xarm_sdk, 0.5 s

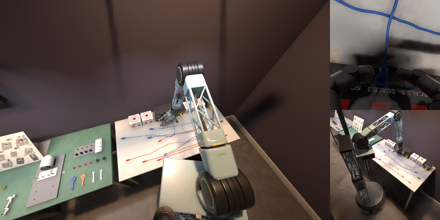R 700 218 935, 19 14 -97, -52 86 2, 37, tips 0 -30 158, 30 125 156, 0 30 160, -30 124 157. Base. Head 6 53. Camera 15 211 1994, 60 6 -80, 10 -100 0
arm.set_servo_cartesian([699.5, 218.4, 934.8, 179.0, 13.5, -149.1])
arm.set_gripper_position(205)
arm.move_thumb(0.0, -30.5, 157.6)
arm.move_index(30.3, 125.4, 156.3)
arm.move_middle(0.0, 29.5, 159.7)
arm.move_ring(-30.3, 124.2, 157.4)
base.move(0.0, 0.0, 0.0)
head.move(5.6, 52.8)

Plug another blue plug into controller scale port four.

arm.set_servo_cartesian([681.6, 222.0, 957.9, 179.1, 7.7, -142.6])
arm.set_gripper_position(199)
arm.move_thumb(0.0, -30.1, 157.7)
arm.move_index(30.3, 126.1, 155.7)
arm.move_middle(0.0, 29.4, 159.8)
arm.move_ring(-30.3, 125.0, 156.8)
base.move(0.1, 0.0, 0.0)
